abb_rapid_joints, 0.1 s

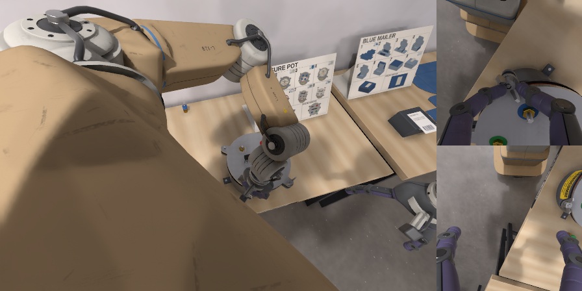R joints 92 5 -97 80 -84 3 76, 399 -94 348, 0 0 -100, 0 100 0, 126, tips 0 -74 146, 0 74 147. L joints 73 12 -117 106 -65 -25 110, 252 141 178, 0 0 -100, -30 95 0, 12, tips 0 17 146, 0 -11 143. Torso joints 732. Base. Head 55 60. Camera 54 55 805, 28 41 -87, 82 -57 0
T_ROB_R: MoveAbsJ [92.3,4.8,-96.6,80.4,-84.1,3.2,75.6], vmax, fine, tool0;
T_ROB_R: g_MoveTo 126.1;
T_ROB_R: Set_thumb [0.0,-74.4,146.1];
T_ROB_R: Set_index [0.0,73.6,146.7];
T_ROB_L: MoveAbsJ [72.7,12.5,-117.0,106.3,-64.6,-24.9,110.0], vmax, fine, tool0;
T_ROB_L: g_MoveTo 11.6;
T_ROB_L: Set_thumb [0.0,17.5,146.0];
T_ROB_L: Set_index [0.0,-10.8,143.4];
Set_torso [731.9];
Set_base [0.0,0.0,0.0];
Set_head [55.0,59.9];

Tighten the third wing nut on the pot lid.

T_ROB_R: MoveAbsJ [92.4,4.8,-96.7,80.2,-84.1,3.3,75.5], vmax, fine, tool0;
T_ROB_L: MoveAbsJ [72.8,12.2,-118.3,105.8,-63.2,-24.8,101.7], vmax, fine, tool0;
T_ROB_L: g_MoveTo 21.1;
T_ROB_L: Set_thumb [0.0,18.0,146.2];
T_ROB_L: Set_index [0.0,-19.2,147.0];
